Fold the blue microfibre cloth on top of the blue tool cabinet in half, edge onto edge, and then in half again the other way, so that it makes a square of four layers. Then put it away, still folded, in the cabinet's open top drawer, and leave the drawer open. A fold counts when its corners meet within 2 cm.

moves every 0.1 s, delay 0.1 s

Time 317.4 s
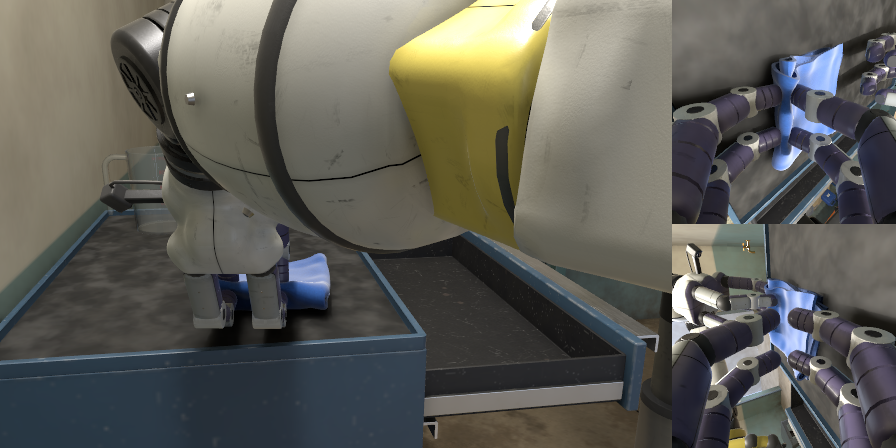C514 R466548461514541410493591540008t529484734i529517735m471517734r471483734e537524620 L476559418501575567500433575004t530516733i529487731m471486731r471516733e551505273

hold
hold
hold
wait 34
L500494498505500500500
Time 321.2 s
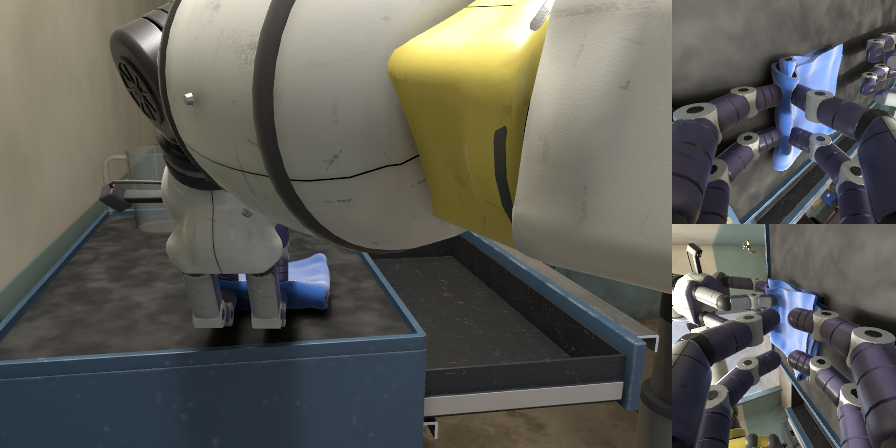C514 R466548461515541410493591540008t529484734i529517735m471517734r471483734e537524620 L476559418501575567500433575004t530516733i529487731m471486731r471516733e551505273

L500488497510500500500
L500488496513500500500
L500491497515500500500
L499492498516500500500
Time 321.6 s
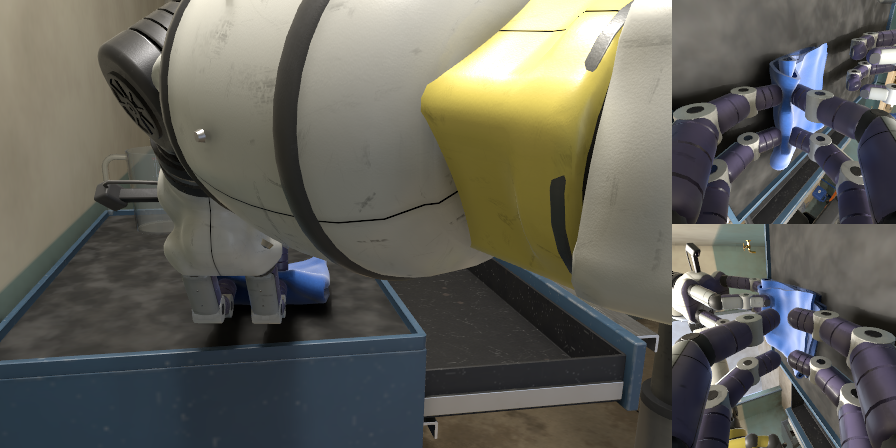C514 R466548461515541410493591540008t529484734i529517735m471517734r471483734e537524620 L476555418501565576500424565004t530516733i529487731m471487731r471516733e558509269

L500493498516500500500
L500493498515500500500
L499493498515500499500
L499494497516500499500
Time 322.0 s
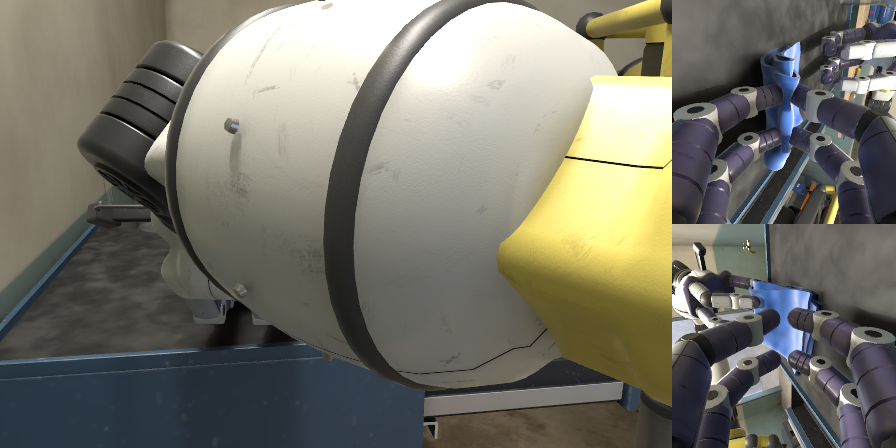C514 R466548461514541410493591540008t529484734i529517735m471517734r471483734e537524620 L476551418501548588501412548004t530517733i529488731m471487731r471517733e564513265

L500495498516500500500
L500495499516499500500
L500495499515499500500e507505497
L499496499515500500500
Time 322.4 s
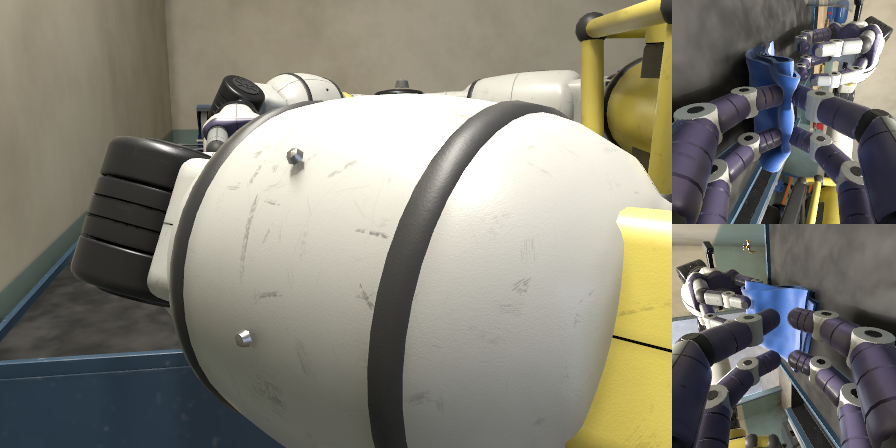C514 R466548461515541410493591540008t529484734i529517735m471517734r471483734e537524620 L476547417501528596500404528003t530517734i529488731m471488731r471517734e568517264

L499496500514500499500
L500498500514500499500
L500497500513500500500
L500498500513500500500
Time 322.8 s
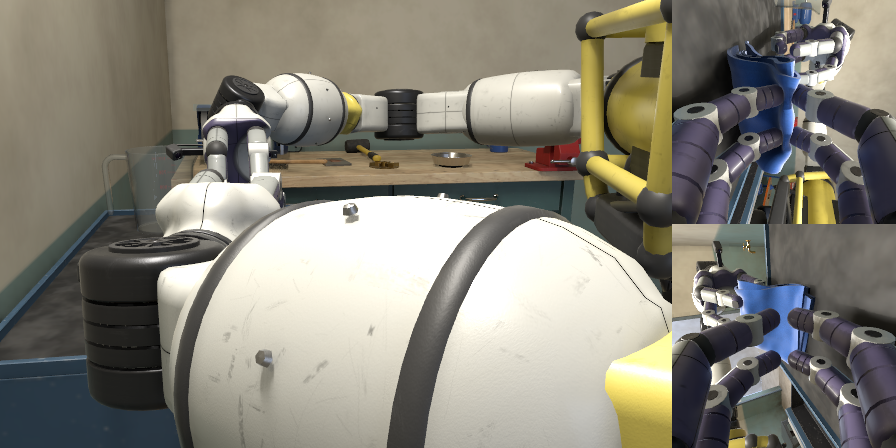C514 R466548461515541410493591540008t529484734i529517735m471517734r471483734e537524620 L476545417501509600500400509003t530517734i529488731m471488731r471517734e568520264

L499498500511500499500
L500499500507500499500
L500499501503500500500
L501500501
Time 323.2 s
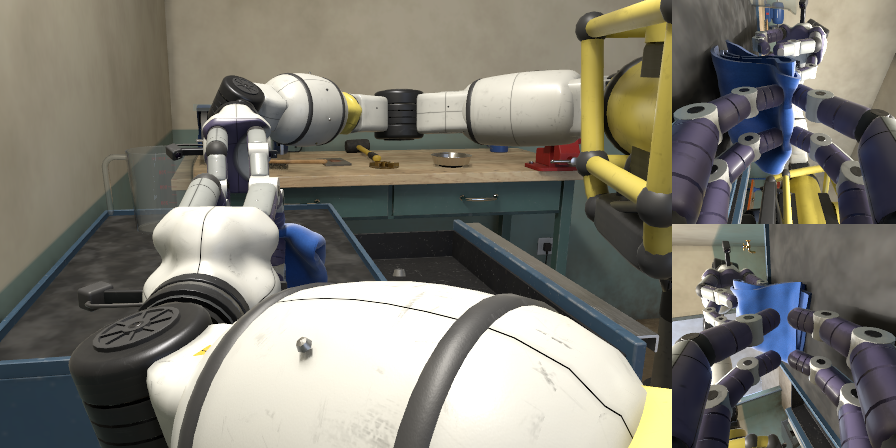C514 R466548461515541410493591540008t529484734i529517735m471517734r471483734e537524620 L476543417501497600499400497003t530517734i529488731m471488730r471517734e567522264

hold
hold
hold
L500501499495500500500
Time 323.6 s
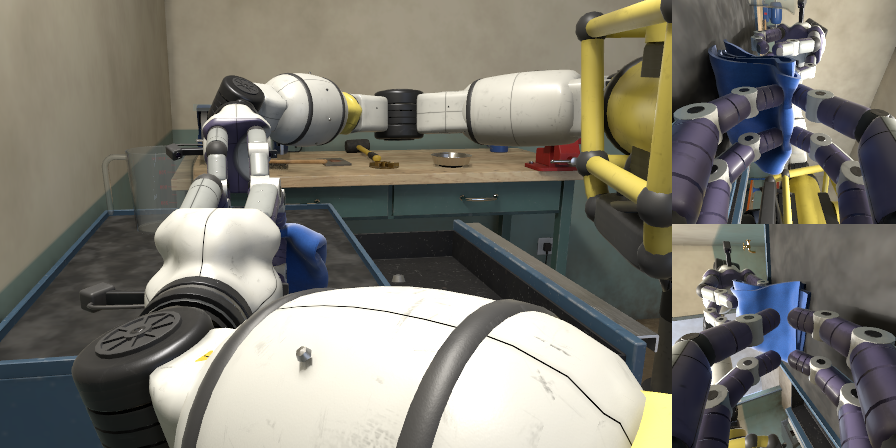C514 R466548461515541410493591540008t529484734i529517735m471517734r471483734e537524620 L476543417501497600500400497003t530517734i529488731m471488730r471517734e567522264

L500503497488500500500
L501503496485500500500
L500503496484500500500
L499503496484500500500
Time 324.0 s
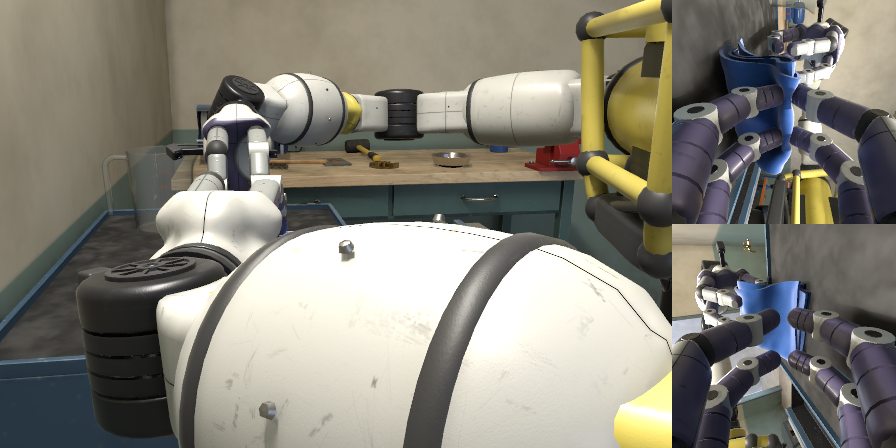C514 R466548461515541410493591540008t529484734i529517735m471517734r471483734e537524620 L476546416501516599499401516003t530517734i529488731m471488731r471517734e569518263

L499503496483500501500
L500503496483500501500
L500503496484500500500
L500504495484500500500
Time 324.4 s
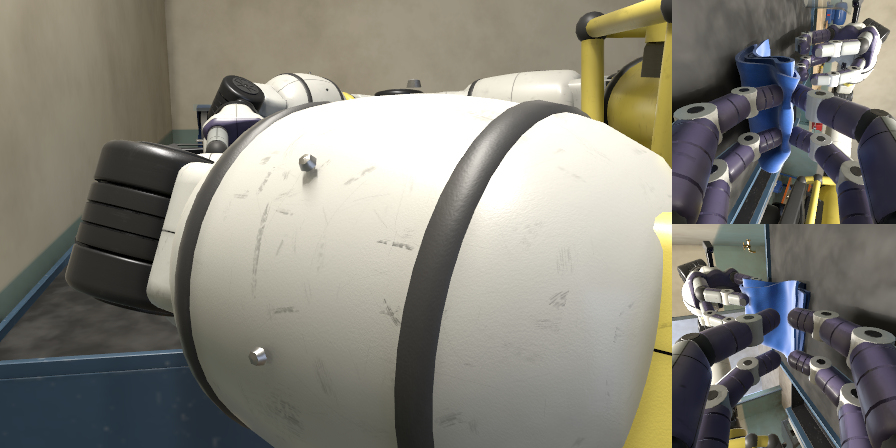C514 R466548461515541410493591540008t529484734i529517735m471517734r471483734e537524620 L476548414501538593500407538003t530517734i529488731m471487731r471517734e568515264

L500504496484501500500
L500504497483501500500e487486507
L500505497483500500500
L500504497484500501500
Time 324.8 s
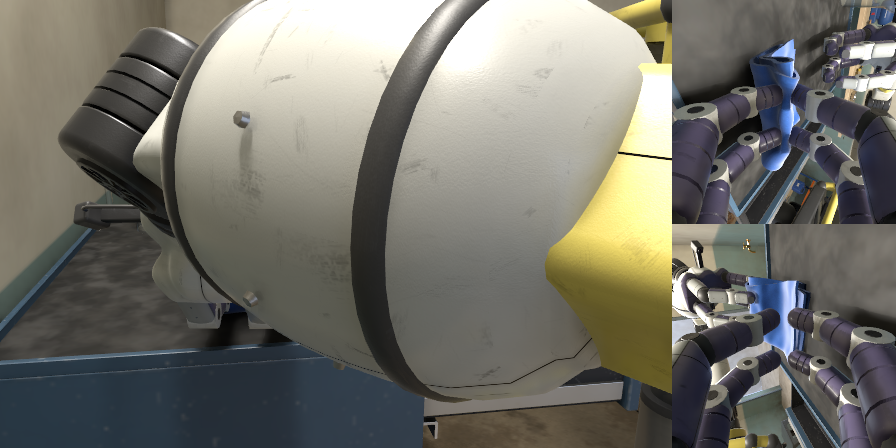C514 R466548461515541410493591540008t529484734i529517735m471517734r471483734e537524620 L476551412501558582499418558004t530517733i529487731m471487731r471516733e564510266

L501505498484501501500
L500505498484501500500
L500505499484500500500m500535482
R500500500 L500505499484500500500
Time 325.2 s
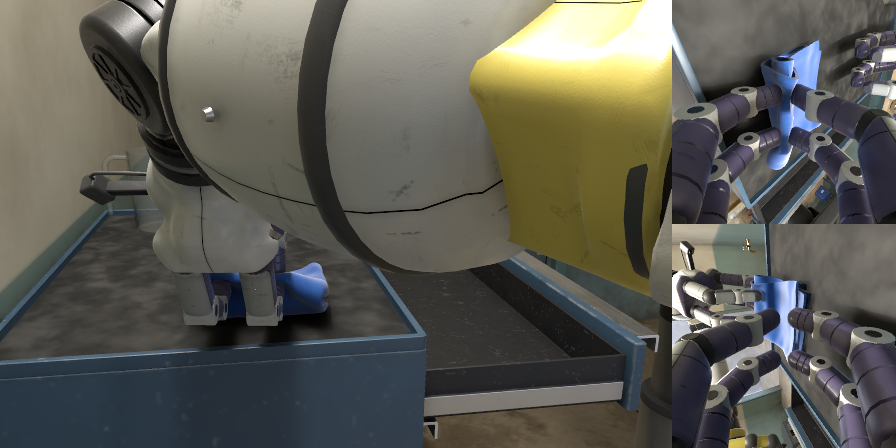C514 R466548461515541410493591540008t529484734i529517735m471517734r471483734e537524620 L476554410500574567500433574004t530516733i529487732m471487732r471516733e557506269

L500506499485501500500
L500507499486501500500
L500507499486501500500i500535481
L501506500487500500500
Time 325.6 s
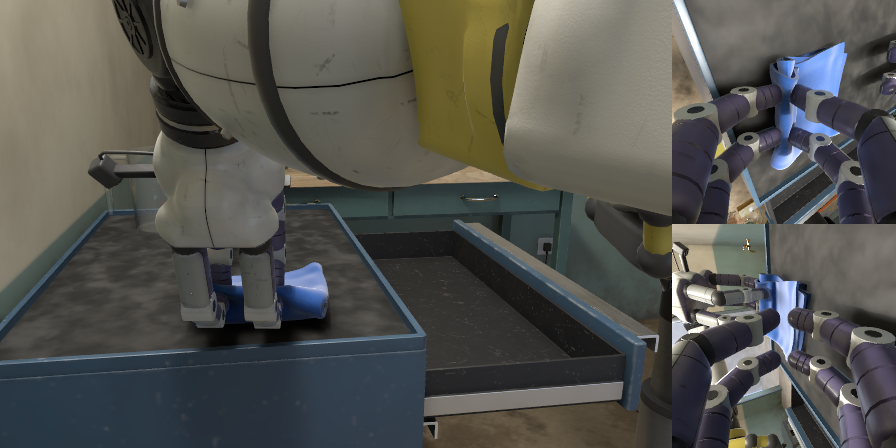C514 R466548461515541410493591540008t529484734i529517735m471517734r471483734e537524620 L475557408500586551500449586004t530516733i529487732m471486732r471516733e549501275

L501506500489500500500
Le491490508
hold
L501500500499501500500
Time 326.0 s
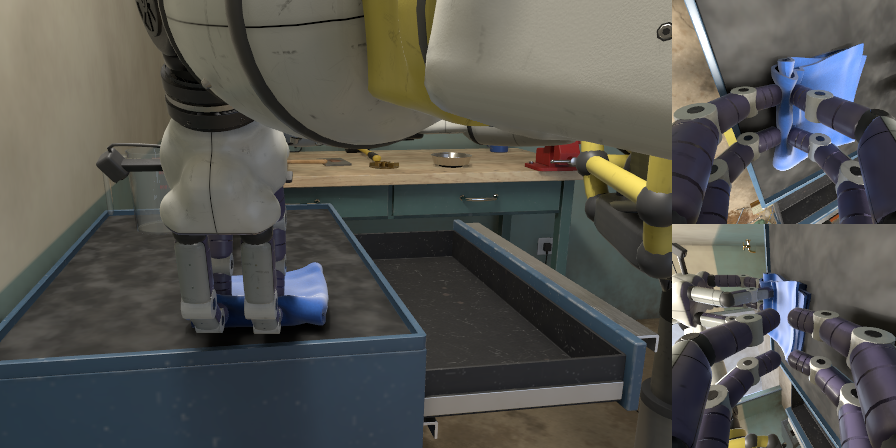C514 R466548461515541410493591540008t529484734i529517735m471517734r471483734e537524620 L476559408500590543500457590004t530516733i529487732m471486732r471516733e545498278

hold
Lm500535481r500463480
Lt500482492i500525488m500525488r500473487
L500499500t500497498i500505497m500505497r500493496
L500498499t500510501i500488502m500488502r500510501
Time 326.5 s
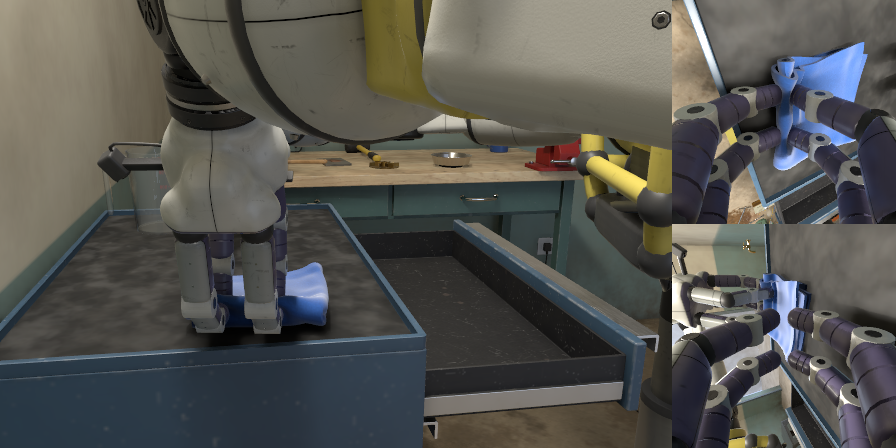C514 R466548461515541410493591540008t529484734i529517735m471517734r471483734e537524620 L476559408500591542501458591004t530516733i529486732m471486732r471516733e545497278

L500497498i500488502r500510501
L500496497t500515502i500482503m500483502r500516502
L500496497t500507501i500490501m500491501r500509501
L500496497t500506500i500492500m500493500r500507500
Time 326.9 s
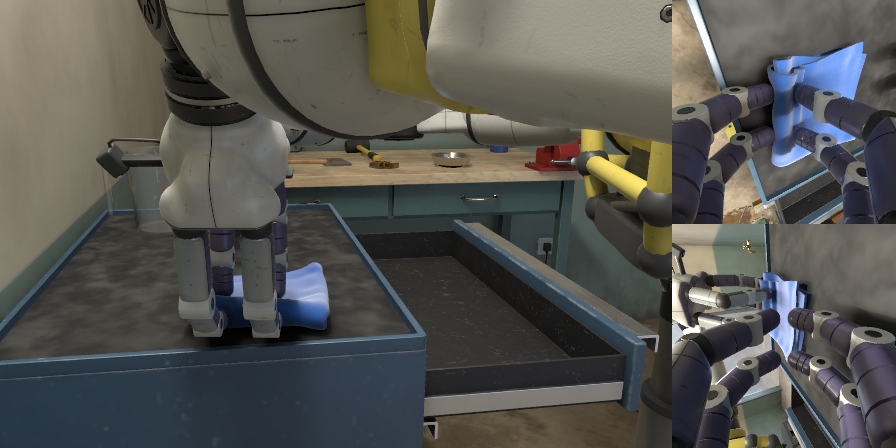C514 R466548461515541410493591540008t529484734i529517735m471517734r471483734e537524620 L476558407500591542501458591033t530530735i529471735m471471734r471529734e545497278

L500495497i500497500r500503500
L500490497499500500500
L500484497497500500500
L500479497496500500500
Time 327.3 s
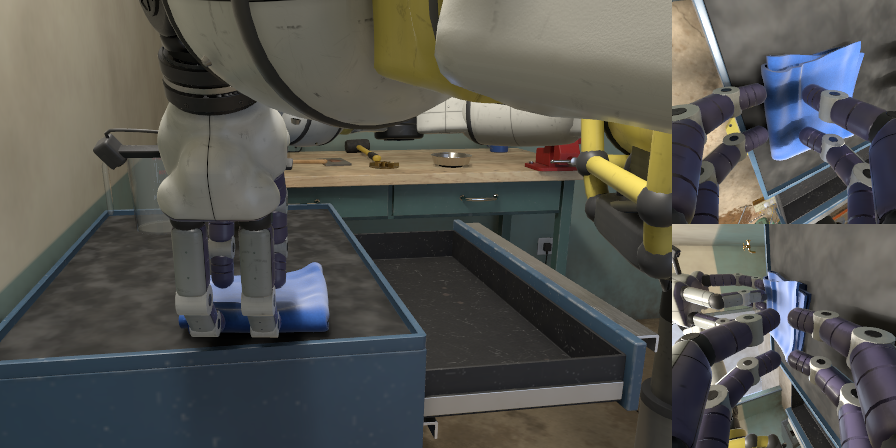C514 R466548461515541410493591540008t529484734i529517735m471517734r471483734e537524620 L476554405500591541501459591041t530533734i529466735m471467734r471533734e545496278

L498477498496500500500t500496500i500505500m500504500r500495500
L495478499496500499500
L490481501497500499500t500496500i500506500m500504500
L484485504497500500500t500496500i500505500m500504500r500495500
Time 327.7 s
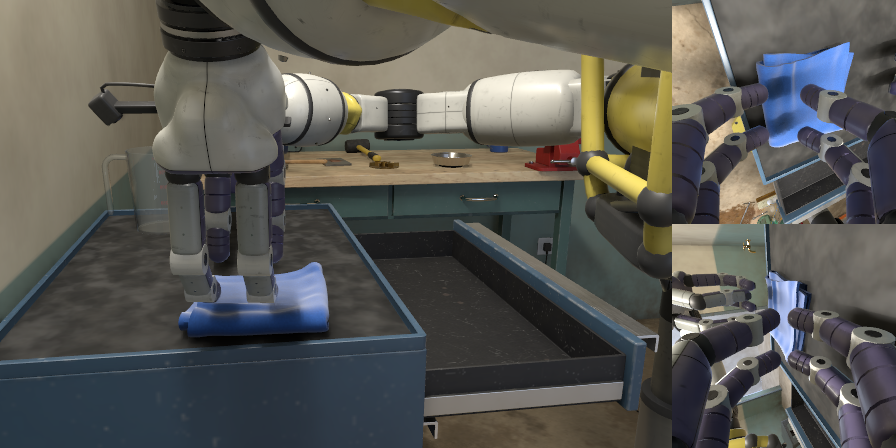C514 R466548461515541410493591540008t529484734i529517735m471517734r471483734e537524620 L474545404500593537500463593034t530530734i529470735m471470734r471529734e542492281

L480489505t500496500m500504500e485488515
L480493505498500500500t500494498i500509497m500509497r500491497
L483496503t500499500i500501500m500502500r500499500
L491499502t500495499i500509497m500508498r500492498
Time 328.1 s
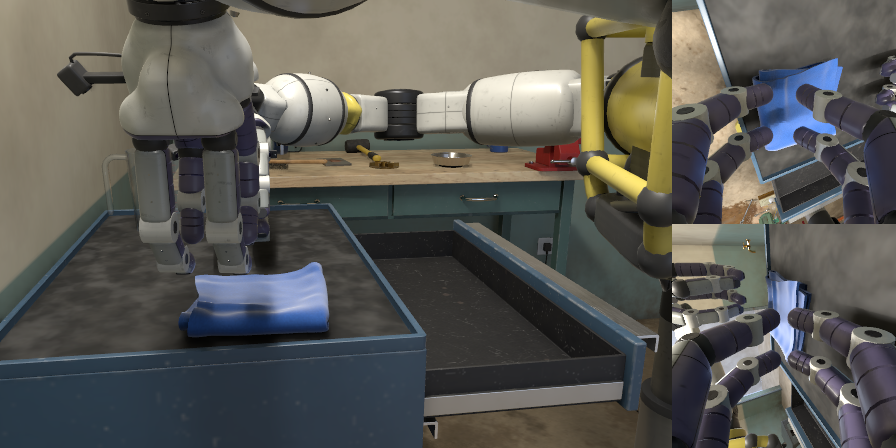C514 R466548461515541410493591540008t529484734i529517735m471517734r471483734e537524620 L467541406501594534500466594021t530524733i529478733m471477733r471522733e536488287

Lt500503501i500497501m500497501r500503501
L500500500t500502501m500498501r500503501
hold
R499500499 L499500499t500503501i500495501m500496501r500505501
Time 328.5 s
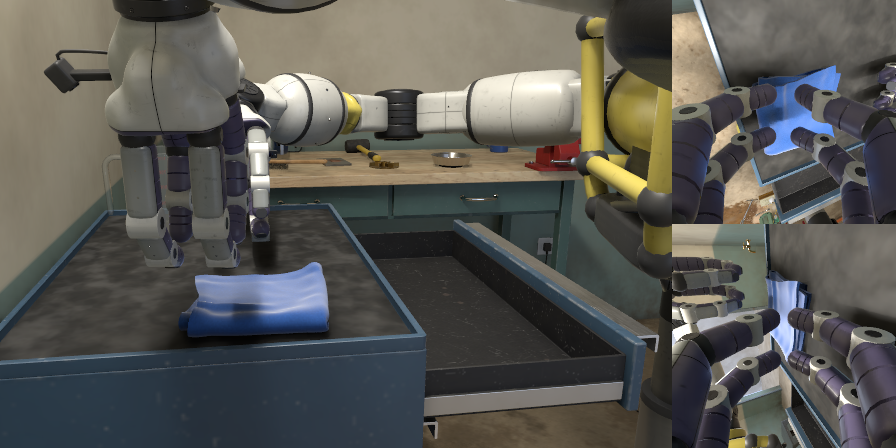C514 R466548461515541410493591540008t529484734i529517735m471517734r471483734e537524620 L465541406501594534500466594023t530526734i529477734m471476734r471524734e536488287

R497499496503499501500 L497500496
R494498492506497502500 L494500493t500505500i500494500m500494500r500506500
R492497488507497503500 L493501491501499500500r500504500
R491498487507497503500 L493502491t500505500i500494500m500495500r500505500
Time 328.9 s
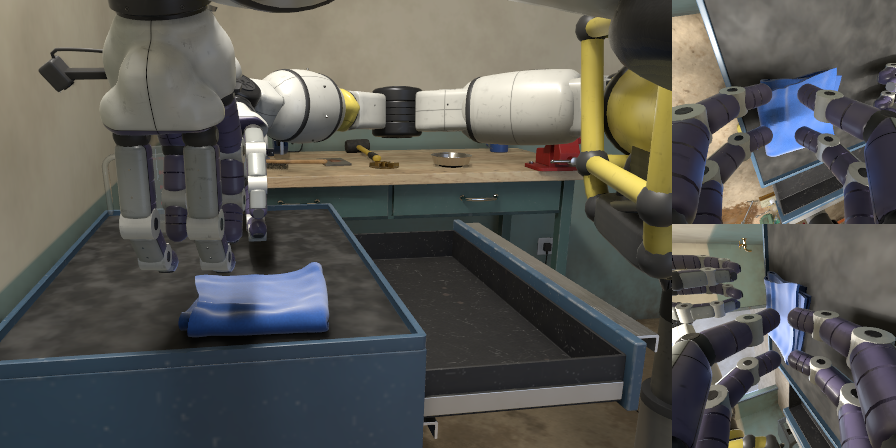C514 R464548459516545412490589544008t529484734i529517735m471517734r471483734e534519615 L463541404500594534500466594033t530530735i529471734m471471734r471529734e536489287

R492499488507497503500 L493502492m500496500r500504500
R492499488507498503500 L493502492500499500500t500505500i500494500m500494500r500506500
R492499488507498503500 L494503492500498500500i500496500
R493498488507498503500 L495503493t500505500i500495500m500495500r500505500
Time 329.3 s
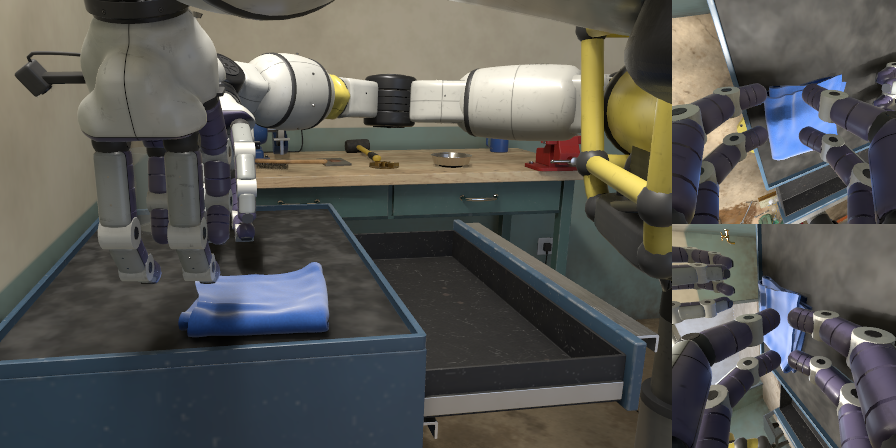C514 R461548454518554418485584552008t529484734i529517735m471517734r471483734e529513605 L460542401500594535499465594044t530535735i529465734m471465734r471535734e537490286

R493498488507498503500 L495502494501499501500m500496500
R493500488507498503500 L495503494501499501500t500505500i500495500m500495500r500505500
R493500488507498503500 L495503494i500496500r500504500
R493500487506499503500e493481476 L496503495500498500500t500505500i500495500m500495500r500505500
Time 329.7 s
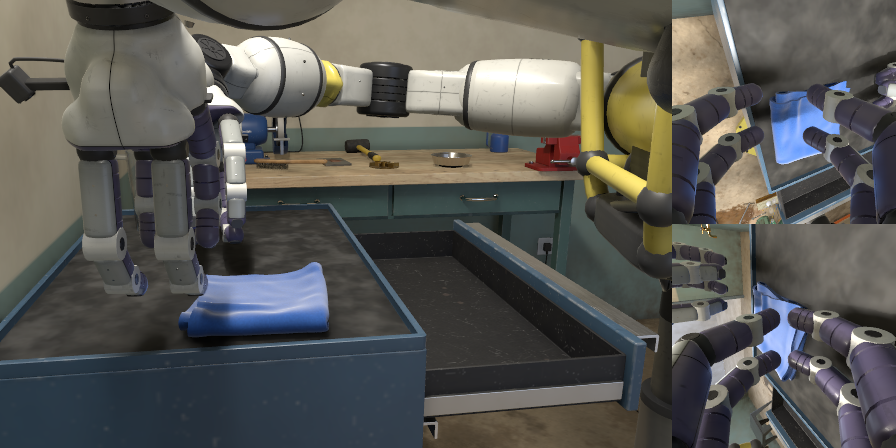C514 R458548450519562424480578559008t529484734i529517735m471517734r471483734e525506594 L458543398499593536498464593055t530540735i529460735m471460734r471540735e538491285

R493500488506499503500 L496503496i500496500m500496500r500504500e503498498
R494502488506499503500 L497504495t500505500i500495500m500495500r500505500e504498497
R494501487506499503500 L497503496501499501500i500496500m500496500r500504500e504501496
R494503488506499503500 L497506495501498500500t500505500i500495500m500495500r500505500
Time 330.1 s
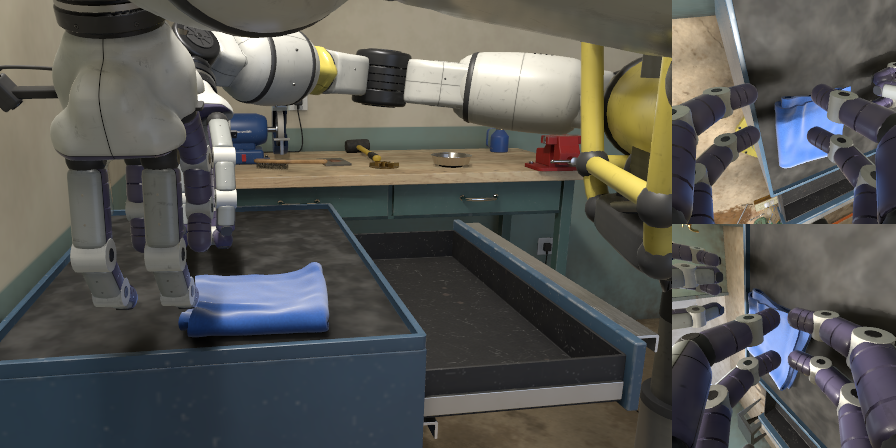C514 R455548445519568430476573564008t529484734i529517735m471517734r471483734e523500584 L457544396499593536496464593066t530546735i529454735m471454734r471546735e539491284

R494503488506499503500 L497506495i500496500m500496500r500504500
R494504488506499503500 L497506496500499500500t500505500i500495500m500495500r500505500
R494503488506499503500 L497506497500499501500t500504500i500496500m500496500r500504500
R495504487505499503500 L497508497500498501500t500505500i500495500m500495500r500505500
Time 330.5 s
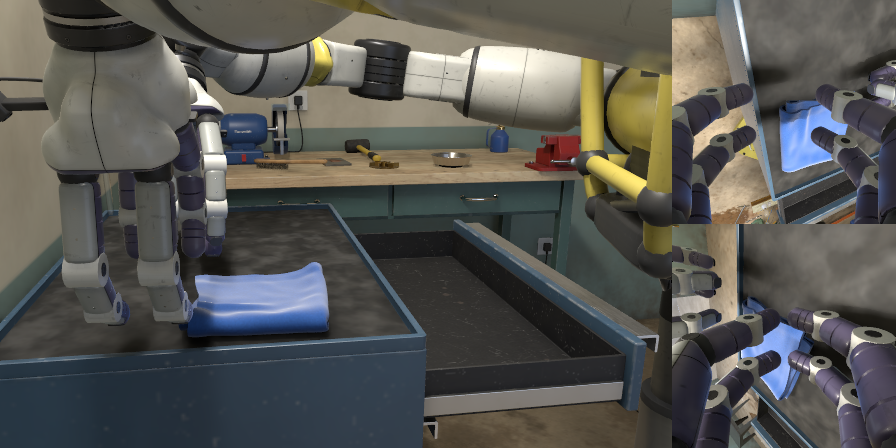C514 R453550440519575436472566569008t529484734i529517735m471517734r471483734e522496574 L455547395499593537494463593076t530551735i529449735m471449734r471551735e539492283

R495505488505499502500 L497510497t500504500i500495500m500496500r500505500
R496505489505499502500 L497511497t500505500i500494500m500495500r500506500
R496504491504499502500 L498512498500499500500t500504500m500495500
R497503492503500502500 L498513499t500504500i500496500m500495500r500504500
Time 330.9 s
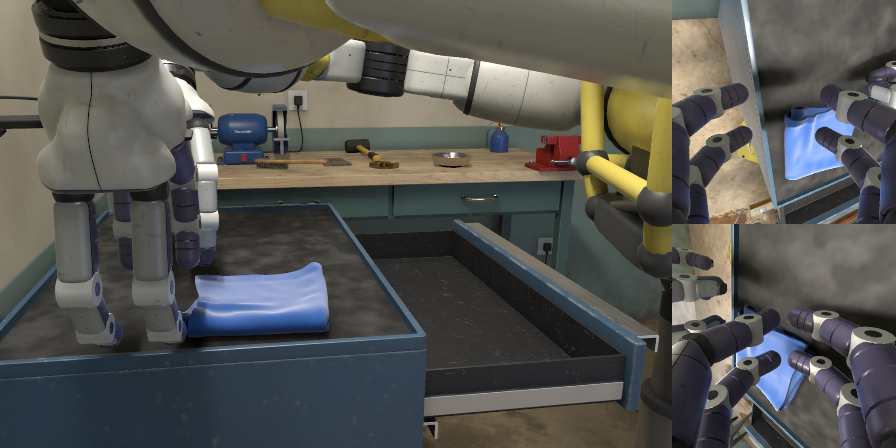C514 R450552435518579442469561573008t529484734i529517735m471517734r471483734e521494564 L454551393498593537493463593088t530557735i529443735m471444734r471557735e540494282

R498503494502500502500 L498513499m500497500
R498502495 L498513499500499500500
R499502495501500501500 L498513499
R499502496 L499513500
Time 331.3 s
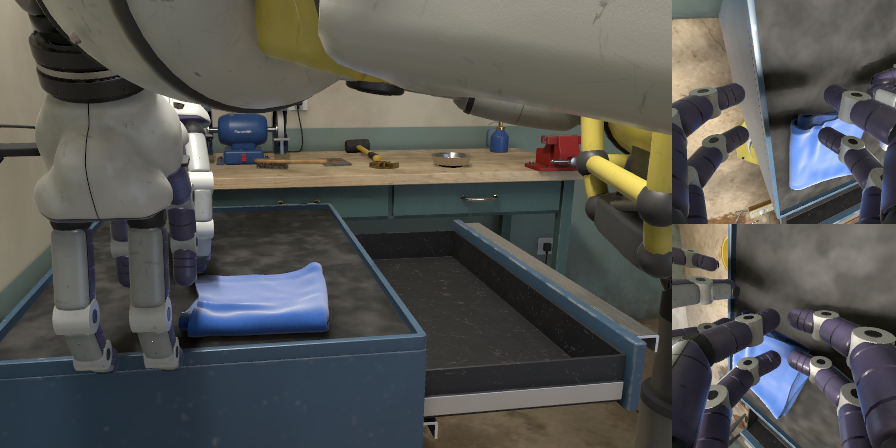C514 R450554433517581444468559574008t529484734i529517735m471517734r471483734e521494561 L453557393497593537491463593093t530560735i529441735m471441734r471559735e540496282

R499502497501500501500 L499513500
R499502499 L499512500501499501500
L499507500
R500501500
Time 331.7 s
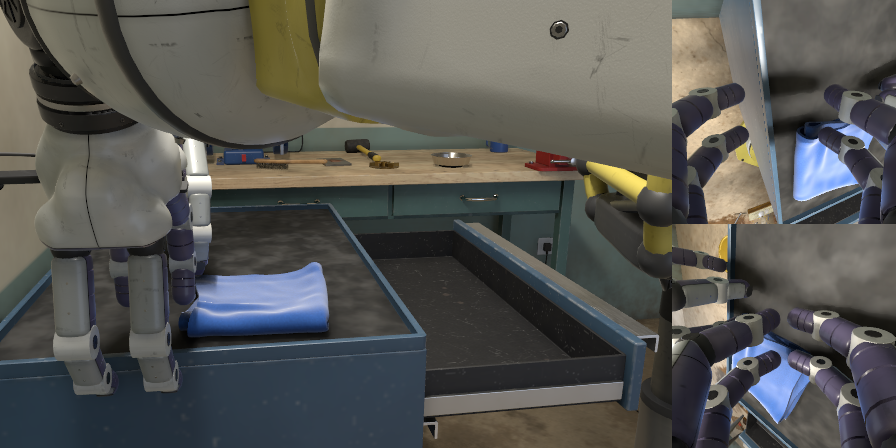C514 R449554432516582445467557575008t529484734i529517735m471517734r471483734e521494560 L453562393497593537491463592093t530560735i529441735m471441734r471559735e540498281

hold
hold
R501504500 L501504500
R501507499 L501508501
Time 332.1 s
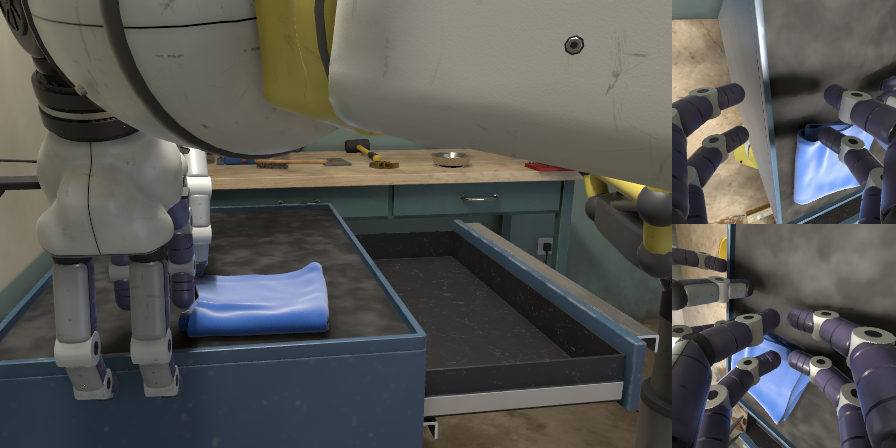C514 R449555432516582445467557575008t529484734i529517735m471517734r471483734e521494560 L453562393496593537491462592094t530560735i529441735m471441734r471559735e541499281

R501509499 L502510501
R501508499 L501509501
R501505500 L501505500
hold
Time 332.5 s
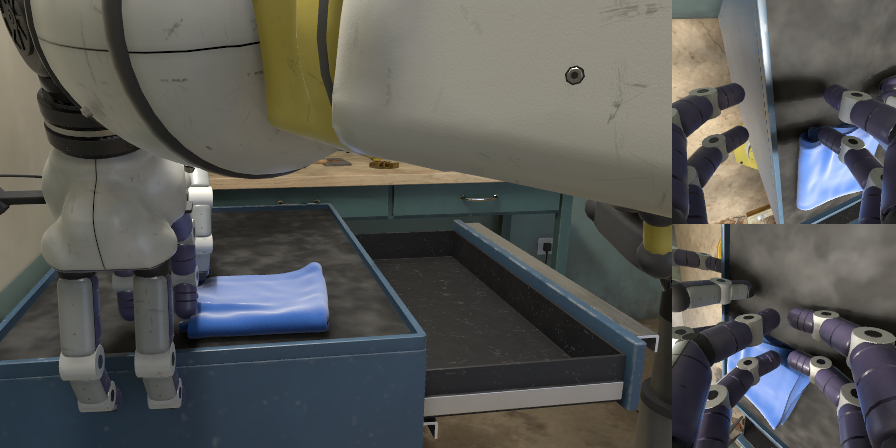C514 R450558432516582445467557575008t529484734i529517735m471517734r471483734e521496560 L453566393496593537491463592094t530560735i529441735m471441734r471559735e541500281

hold
hold
R500501500
R500503500
R500504500
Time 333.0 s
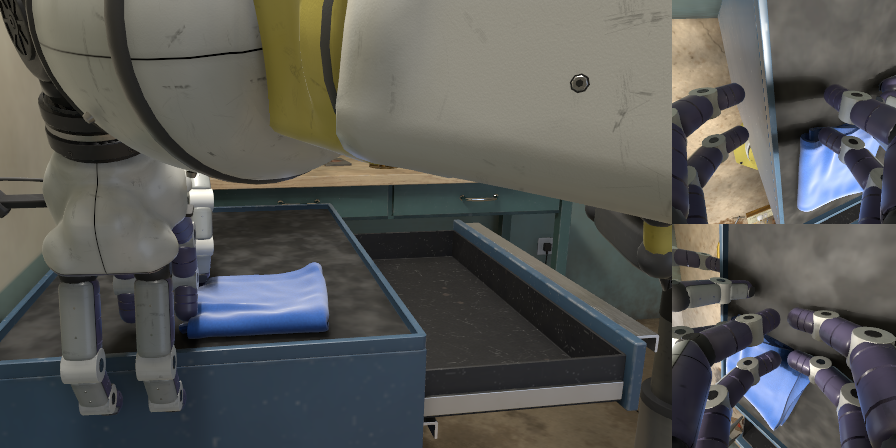C514 R450558432516582445467557575008t529484734i529517735m471516734r471483734e521496560 L453566393496593537491462592094t530560735i529441735m471441734r471560735e541500280

R500504500m500501501 L500501500
R500503500
R500504500
R500504500
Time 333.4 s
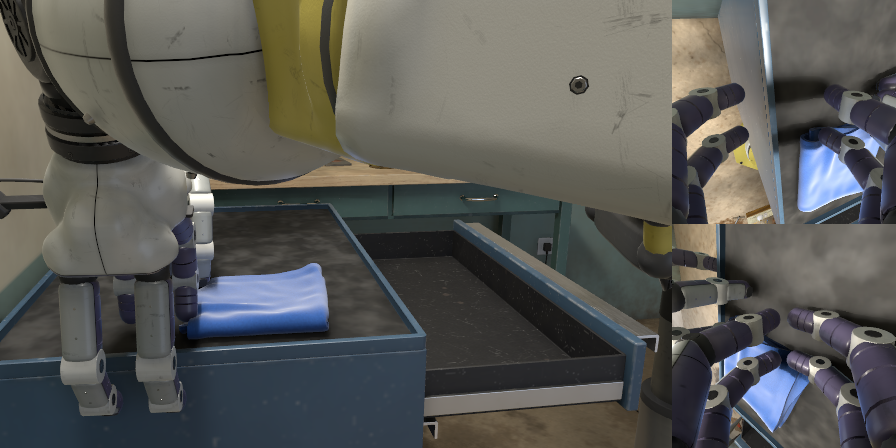C514 R450560432516582445467557575008t529484734i529517735m471516734r471483734e520497560 L453566393496593537491462592094t530560735i529441735m471441734r471560735e541500280

R500505500
R500505500m500504501e499499499
R500505499m500505502
R500504499500500500500 L500500500
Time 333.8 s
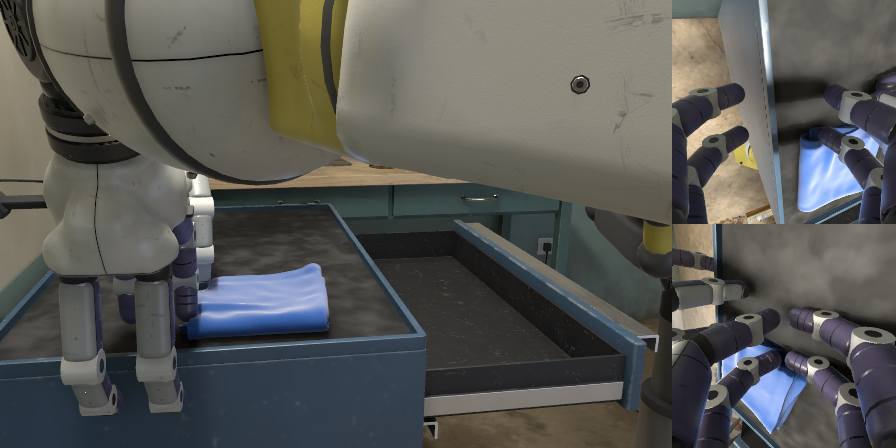C514 R450561432517582445467557575008t529484734i529517735m471513733r471483734e520497560 L453566393496593537491462592094t530560735i529441735m471441734r471560735e541500280

Rm500508503
R500500499m500509504
Rm500510504
Rm500510504
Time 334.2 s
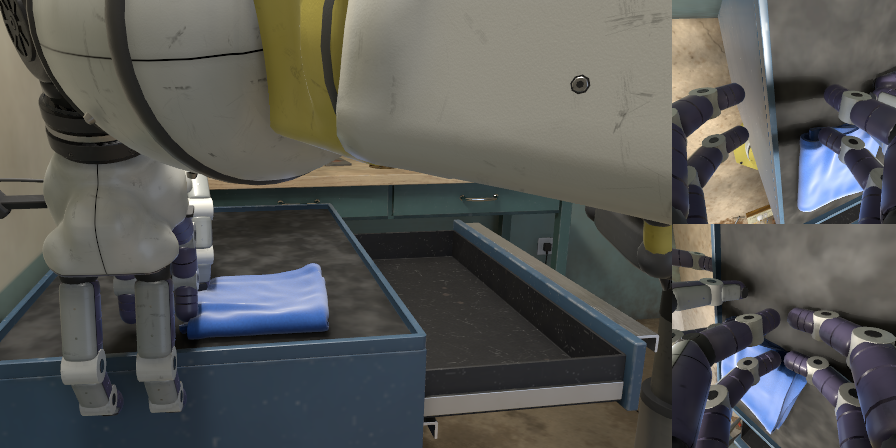C514 R450561432517582445468558575008t529484734i529517735m471513733r471483734e520497560 L453566393496593537491462592094t530560735i529441735m471441734r471560735e541500280

R500502500m500510503
hold
Rm500511504 Lr500501500
L500501500
Rm500511504 L500503500
Rm500511504 L500504500
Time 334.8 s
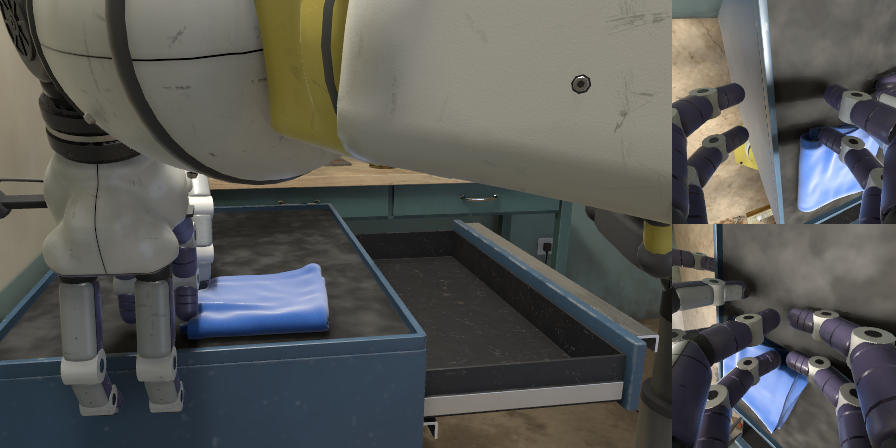C514 R450560432517582445468558575008t529484734i529517735m471515734r471483734e520497560 L453566393496593537491462592094t530560735i529441735m471441734r471560735e541500280

Rm500512504 L500504500
L499503500
L499504500
Rm500512504 L500505500r500499500
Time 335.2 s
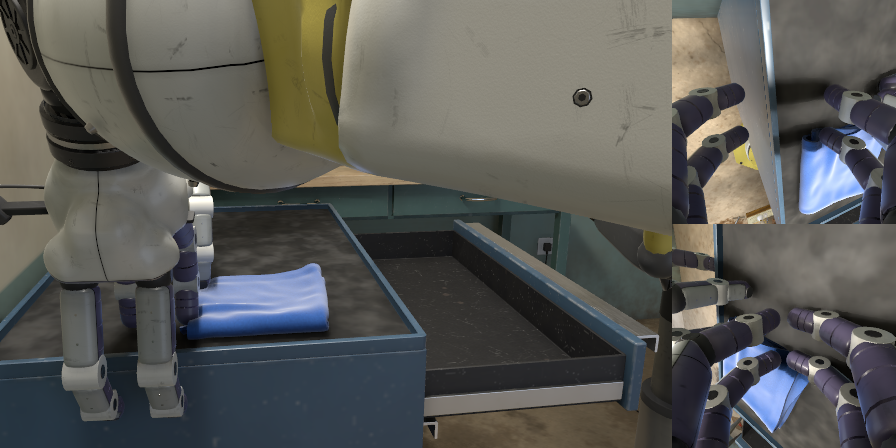C514 R450560432517582445468558575008t529484734i529517735m471515734r471483734e520497560 L453567393496593538491462592094t530560735i529441735m471441734r471561734e541501280

L500505500
Rm500513504 L500505500
R499500500500500500500 L499500500r500498501
Lr500497501
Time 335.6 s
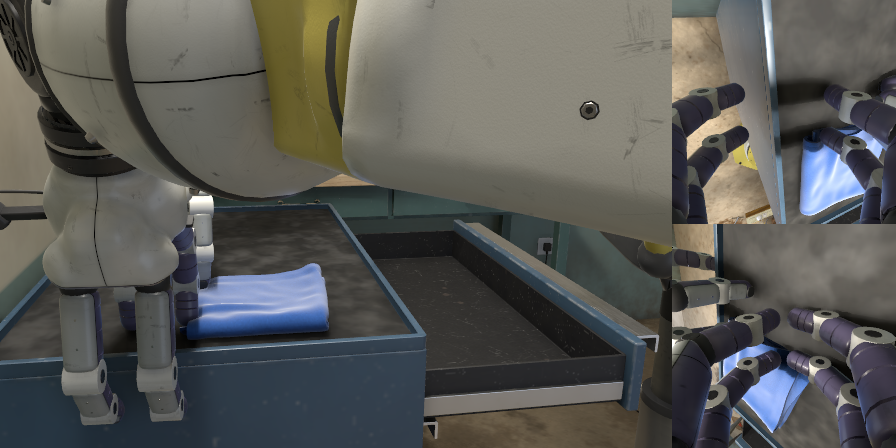C514 R450560432517582445468558575008t529484734i529517735m471516734r471483734e520497559 L453568393497592539491461592094t530560735i529441735m471441734r471562734e541501280

R500502500m500512504
Lr500497500
Rm500510503 Lr500497500
Rm500509503
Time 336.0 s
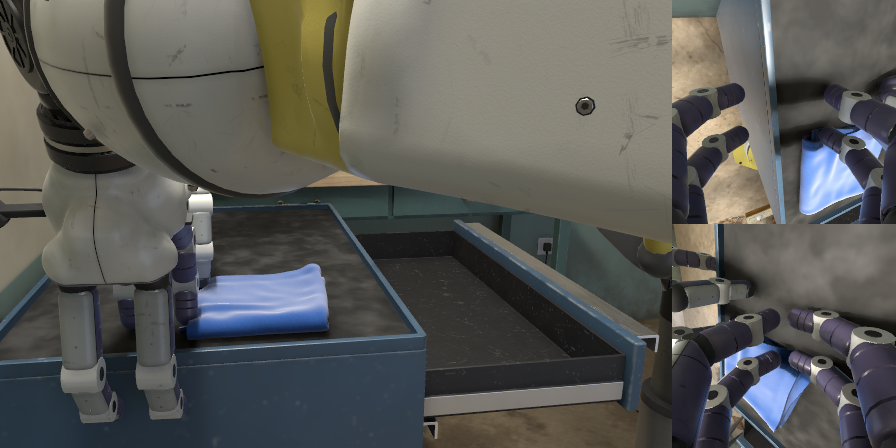C514 R450560432517582445468558575008t529484734i529517735m471518735r471483734e520497559 L453567393497592538491462592094t530560735i529441735m471441734r471561735e541501280

Lr500497500
L500502500r500496500
Rm500508503
L499503499
L499503497
Rm500507503 L499502496
R500503500 L499502496r500495500
L499502496
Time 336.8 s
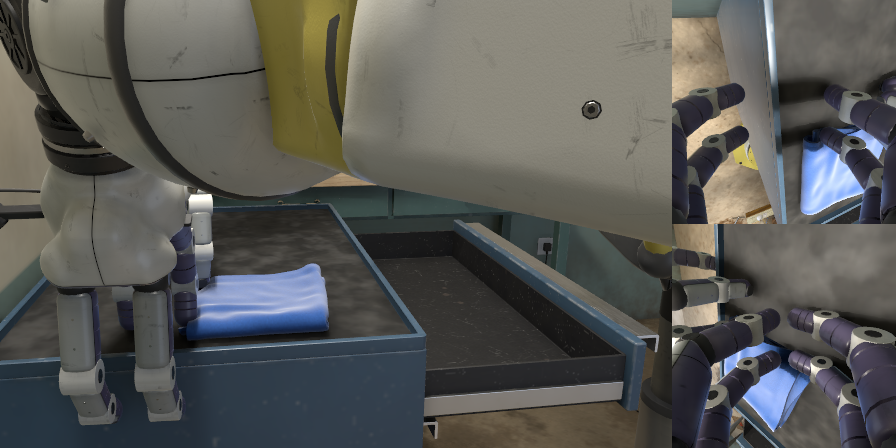C514 R450560432517582445468558575008t529484734i529517735m471518735r471483734e520497559 L453568392497592538491462592094t530560735i529441735m471441734r471562735e542501280

L499502496r500494499
Rm500507503 L499502496
L499502496r500493499
hold
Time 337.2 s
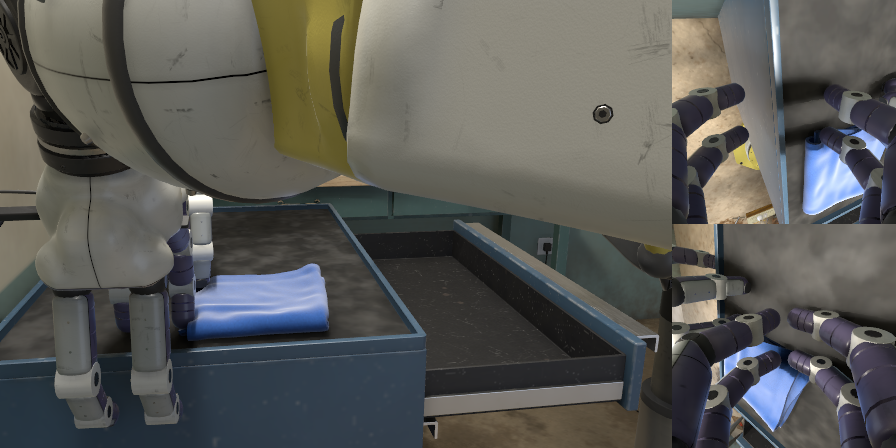C514 R450560432517582445468558575008t529484734i529517735m471517735r471483734e520497559 L453568391496592538490462592094t530560735i529441735m471441734r471561735e542501279

hold
L500502498r500493500
hold
Rm500507502 Lr500492499
Lr500492499
R500503500
Lr500492500
R500503500 L501503498
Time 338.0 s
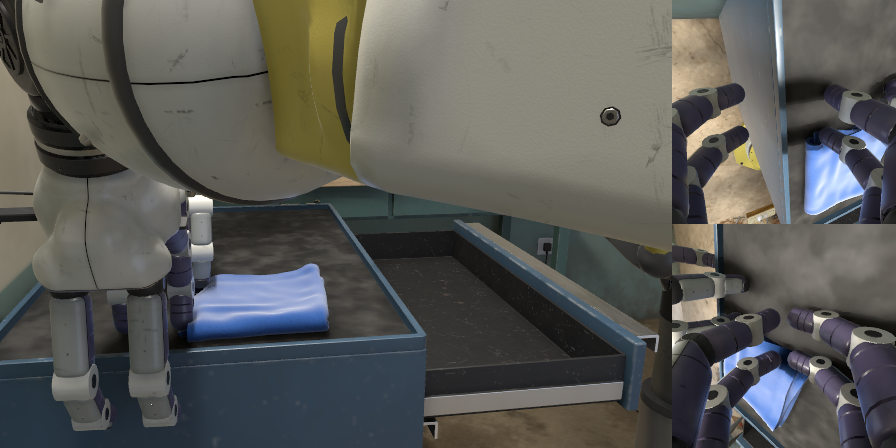C514 R450560432517582445468558575008t529484734i529517735m471517735r471483734e520497559 L453568391496592538490462592094t530560735i529441735m471441734r471561734e542501279

L500503497
L500503496
L500503496r500491499
L500502496
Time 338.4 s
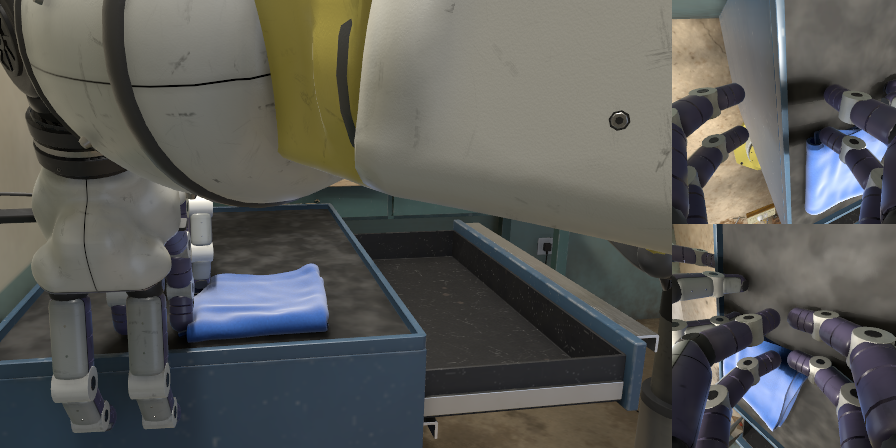C514 R450560432517582445468558575008t529484734i529517735m471516734r471483734e520497560 L453568390496592538490461592094t530560735i529441735m471441734r471561735e543502279

L500502496
L500503496r500490499
L500503496
Rm500508503
